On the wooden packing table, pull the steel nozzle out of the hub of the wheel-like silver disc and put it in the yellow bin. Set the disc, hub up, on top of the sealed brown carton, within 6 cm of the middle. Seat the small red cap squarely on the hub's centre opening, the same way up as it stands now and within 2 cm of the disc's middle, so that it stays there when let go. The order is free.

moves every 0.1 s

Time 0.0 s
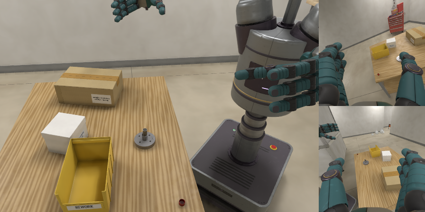C537 R476588559485518403402509517202t500381732i537616735m500616735r463616735e537474619 L567582388402518493500536593202t500620732i537383734m500383734r463383734e684463418

R502498500 L502498500
R502500494502500499500t500506500i500494500m500494500r500494500
R503503483506500498500t500511500i500489500m500489500r500489500
R504507470510499496500t500511500i500489500m500489500r500489500
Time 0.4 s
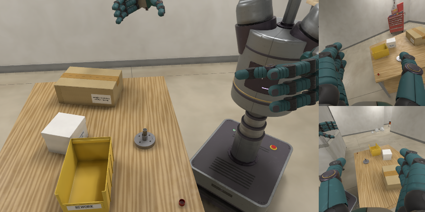C537 R476589555485522404402510517191t500389733i537608735m500608735r463608735e537472617 L567581388402518493500536593202t500620732i537383734m500383734r463383734e684463418

R506511459513499494500t500509499i500489499m500489499r500489499
R506514453516500493500t500507499i500489499m500489499r500489499
R507516450518500493500t500506500i500489500m500489500r500489500
R507516449520500494500t500506500i500488500m500488500r500488500
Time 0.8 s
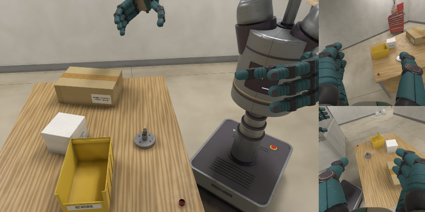C537 R478597535490543410403517519169t500397732i537595734m500595734r463595734e540463605 L567582388402518493500536593202t500620732i537383734m500383734r463383734e684463418

R507517449520500495500t500508500i500487500m500487500r500487500
R507518449520501497500t500508500i500488500m500488500r500488500
R507519449519502498500t500509499i500488500m500488500r500488500
R508520448519502499500t500509499i500487500m500487500r500487500 L501499501
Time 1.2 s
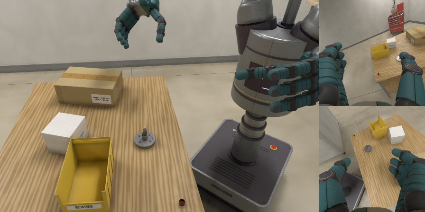C537 R479607514493565424405518525145t500407732i537580734m500580734r463580734e543456593 L567582388402518493500536593202t500620732i537383734m500383734r463383734e684462418

R508520449518503500500t500510500i500488500m500488500r500488500
R508521449517503501500t500510500i500488500m500488500r500488500
R508522449516504502500t500511500i500488500m500488500r500488500
R507521452513504503500t500512500i500488500m500488500r500488500e482507481
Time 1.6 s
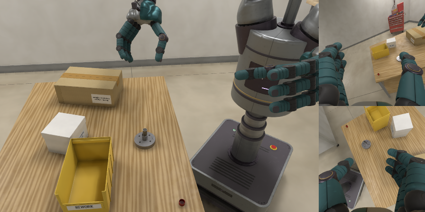C537 R482618493491580441406513532119t500418732i537565734m500565734r463565734e540455584 L567582388402518493500536593202t500620732i537383734m500383734r463383734e684462418

R507519457510504503500t500512500i500488500m500488500r500488500e480510481
R507518461508505503500t500512500i500488500m500488500r500488500e478512477
R507521457507505504500t500511500i500488500m500488500r500488500
R508524453506506505500t500512500i500488500m500488500r500488500
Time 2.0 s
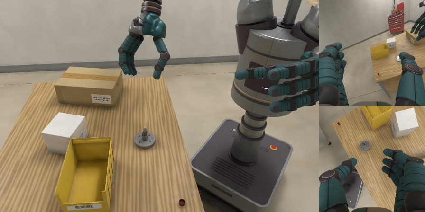C537 R484628476485586451408506539091t500431732i537551734m500551734r463551734e531459574 L567582388402518493499536593202t500620732i537383734m500383734r463383734e684462418

R508528452504507504500t500512500i500488500m500488500r500488500e464529467
R508529453502508504500t500512500i500488500m500488500r500488500e460538471
R508531454499509505500t500512500i500490500m500490500r500490500e454549478
R509533455497509505500t500512500i500495500m500495500r500495500e451559482
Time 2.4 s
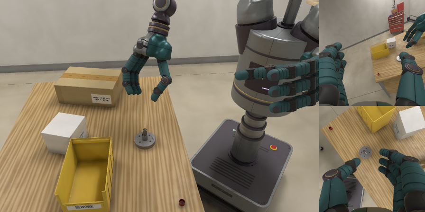C537 R486642457475587457413500550065t500444732i537537734m500537734r463537734e516473561 L567582388402518493500536593202t500620732i537383734m500383734r463383734e684462418

R508534458495509505500t500512500i500496500m500496500r500496500
R507534462493509505500t500512500i500498500m500498500r500498500
R506533469492508504500t500512500
R505531477493507503500t500502500i500498500m500498500r500498500
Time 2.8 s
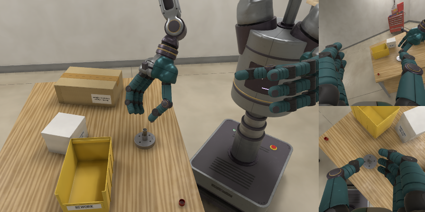C537 R487656442465582455420499560049t500458732i537535734m500535734r463535734e499497553 L567582388402518493500536593202t500620732i537383734m500383734r463383734e684462419

R504526486494505503500t500506498i500496499m500496499r500496499
R503521493495504502500t500504500i500501500m500501500r500501500e483546499
R501512498t500506499i500499500m500499500r500499500
R501504500498501501500t500500501i500502501m500502501r500502501
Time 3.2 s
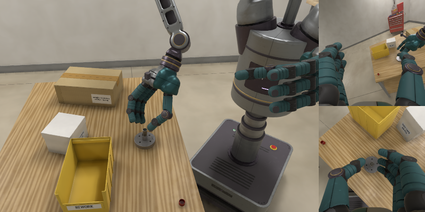C537 R488663438461579453423500564043t500462731i537534734m500534734r463534734e493514551 L567582388402518493500536593202t500620732i537383734m500383734r463383734e685462419

Rt500501500i500501500m500501500r500501500
Ri500501500m500501500r500501500
Rt500501500
hold
L501498501
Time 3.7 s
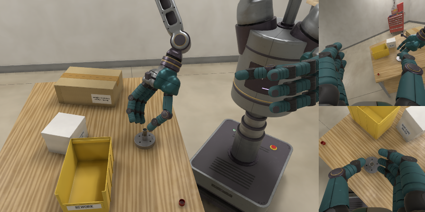C537 R488663439460579453423500564044t500462731i537534734m500534734r463534734e492515552 L567582388402518493500536593202t500620732i537383734m500383734r463383734e685462419

R500498502
hold
hold
hold
R503505501
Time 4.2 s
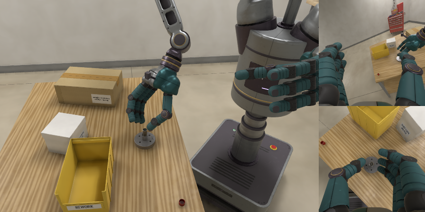C537 R488663439460579453423500564044t500462731i537534734m500534734r463534734e492514552 L567582388402518493500536593202t500620732i537383734m500383734r463383734e685462419

R505512502t500503500i500498500m500498500r500498500
R505518502t500501500
R503518502500500500500t500502500i500499500m500499500r500499500
R503516501t500506498i500497499m500497499r500497499
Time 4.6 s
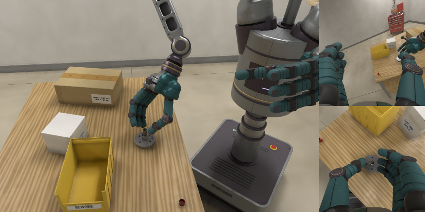C537 R489670439460579453423500564041t500464731i537533734m500533734r463533734e491521551 L567582388402518493500536593202t500620732i537383734m500383734r463383734e685462419

R502512501t500501500i500499500m500499500r500499500
R502509501t500506498i500497499m500497499r500497499
R500506501t500502502i500497501m500497501r500497501
R501503501t500507502i500491501m500491501r500491501
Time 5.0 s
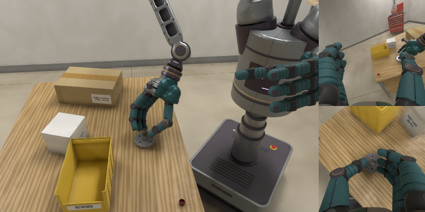C537 R490675439460579453423500564034t500468730i537531734m500531734r463531734e489526550 L567582388402518493500536593202t500620732i537383734m500383734r463383734e685462419

Rt500509502i500490501m500490501r500490501
Rt500503500i500498500m500498500r500498500
Rt500510496i500495498m500495498r500495498
Rt500503500i500497500m500497500r500497500
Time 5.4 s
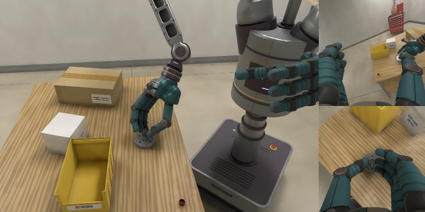C537 R490675440460579453423500564021t500474732i537524735m500524735r463524735e489526550 L567582388402518493500536593202t500620732i537383734m500383734r463383734e685462419

Rt500503499i500498499m500498499r500498499
Rt500508498i500496499m500496499r500496499
Rt500515494i500494497m500492497r500493497
Rt500516494i500493498m500491497
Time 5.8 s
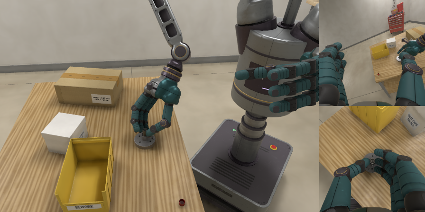C537 R490675439461579453423500564014t500480730i537519733m500523734r463519733e489526550 L567582388402518493500536593202t500620732i537383734m500383734r463383734e685462419

Ri500494498m500488496r500494498
Rt500511496
Rt500509496i500498500m500486495r500498500
Rt500508497i500500501m500486496
R501497501t500507497r500501501
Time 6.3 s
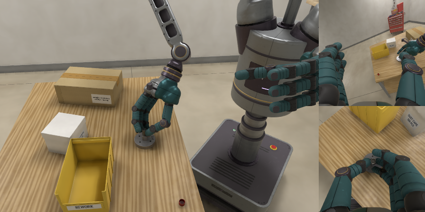C537 R490675439460579453423500564013t500483730i537513732m500524735r463513731e489526550 L567582388402518493500536593202t500620732i537383734m500383734r463383734e685462419

Rt500506498m500487496
Rm500488496
Rt500505499i500501501m500489497r500501501
Rt500504499
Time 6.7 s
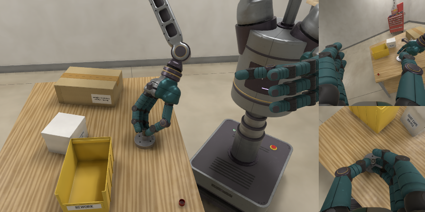C537 R490675440460579453423500564014t500482731i537514733m500524735r463514732e489526550 L567582388402518493500536593202t500620732i537383734m500383734r463383734e685462419

R501497500i500502501m500490497r500502501
R501495500t500504499i500501500m500491497
R501492500t500503499i500501500
R501488501t500502499i500501500m500492497e501494502
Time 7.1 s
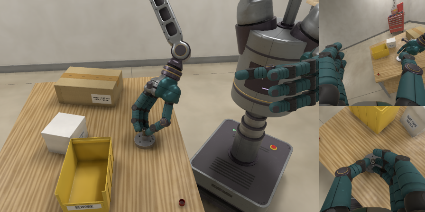C537 R490674439460579453423500564014t500481731i537515733m500524736r463515733e490525550 L567582388402518493500536593202t500620732i537383734m500383734r463383734e685462419

R501485501r500502501
R501483501t500502500i500501501
R501482500
R501483500t500503499
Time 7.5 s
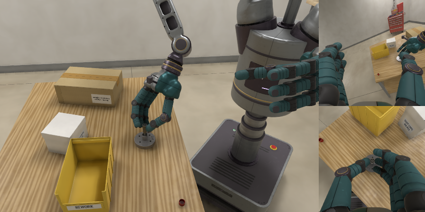C537 R490667440461579453423500564015t500479732i537517734m500523735r463517734e491520552 L567582388402518493500536593202t500620732i537383734m500383734r463383734e684462418

R501486500
Rt500503499m500494498
R501497501t500502499i500501500
hold
Rr500501500
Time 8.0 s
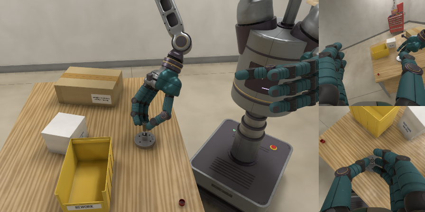C537 R490665439461579453423500564015t500479732i537517734m500523735r463517734e492516552 L567582388402518493500536593202t500620732i537383734m500383734r463383734e684462418

R500494500500500499500
R500487499t500503499
R496478494500502498500t500504499
R492474488499503496500i500499500m500493498r500499500
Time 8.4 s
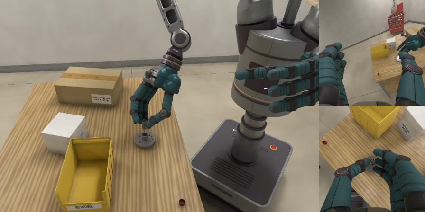C537 R489662439461579453423501564015t500479732i537518734m500522735r463518734e493512552 L567582388402518493500536593202t500620732i537383734m500383734r463383734e684462418

R485471480499504495500
R480469473500504494500e514472485
R477467466500504493500m500494498
R473467463499505492500t500503499i500501500r500501500
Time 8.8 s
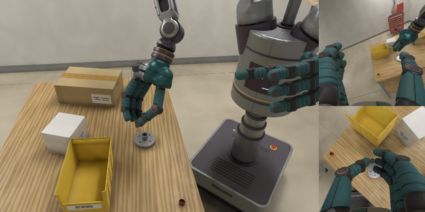C537 R481650428466582454428508569015t500479732i537517734m500522735r463517734e499500547 L567582388402518493500536593202t500620732i537383734m500383734r463383734e685463419

R472468462499506492500e516477471
R472471462499506493500t500502499m500495498e512487472
R472474461499505493500e504502477
R470478461499506493500e496516481
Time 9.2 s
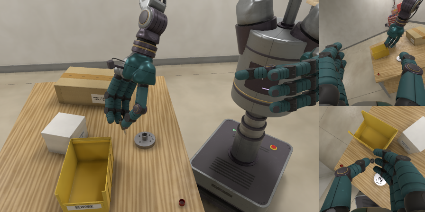C537 R469639412472585456435517574015t500479732i537518734m500522735r463518734e504493537 L567582388402518493500536593202t500620732i537383734m500383734r463383734e685462419

R468480459499506493500t500503499m500494499e489528482
R468484457498506493500t500504499
R468491456497506493500t500504498i500499500m500494498
R468501456497506494500
